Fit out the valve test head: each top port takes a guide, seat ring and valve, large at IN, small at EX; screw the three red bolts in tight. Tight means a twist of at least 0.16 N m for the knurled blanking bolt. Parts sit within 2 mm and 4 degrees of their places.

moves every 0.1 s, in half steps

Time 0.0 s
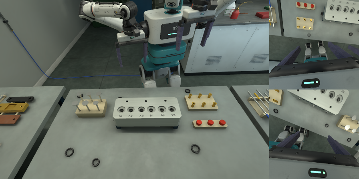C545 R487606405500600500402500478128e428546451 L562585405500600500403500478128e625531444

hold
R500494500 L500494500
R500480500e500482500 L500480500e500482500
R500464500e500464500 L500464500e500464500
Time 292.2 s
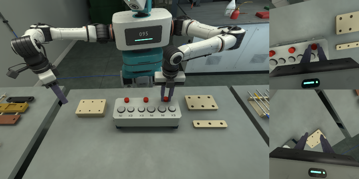C545 R402613351500600500436500577055e371560419 L528636361500600500599500483025e598569389

L501500501500610500500
L501500501500610500500
L501500501500610500500
L501500501500610500500
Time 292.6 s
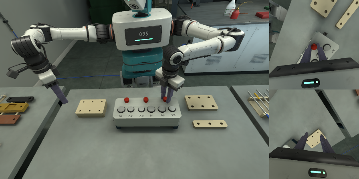C545 R402613352500600500436500577055e371560419 L528636361500600500562500422025e598571389

L501500501500610500500e500500500
L501500501500610500500
L503500500500610500500
L503500500500610500500
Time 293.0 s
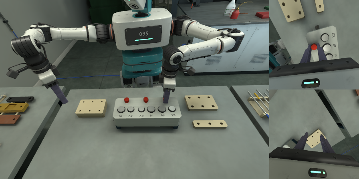C545 R402613352500600500436500577055e371560419 L528636361500600500474500404025e598572389

L503500500500610500500
L503500500500610500500
L503500500500610500500
L503500500500610500500
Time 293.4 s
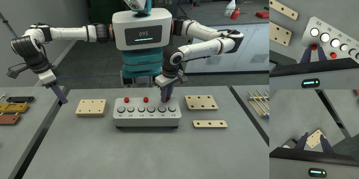C545 R402613352500600500436500577055e371560419 L528636361500600500411500455025e598573389

L501500499500608500500
L501498499500608500500e500498500
L501498499500610500500
L501498499500610500500
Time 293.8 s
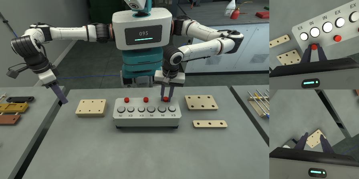C545 R402613352500600500436500577055e371560419 L529636361500600500406500535025e598573389

L501498499500610500500
L500498500500610500500
L500498500500592500500
L500498500500550500500
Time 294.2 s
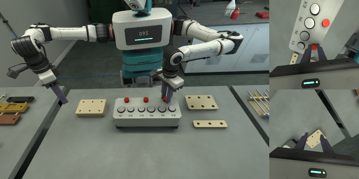C545 R402613352500600500436500577055e371560419 L529636361500600500453500588025e598575389

L500498500500516500500
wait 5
L500496500
hold
hold
L500496500500500500510
hold
hold
hold
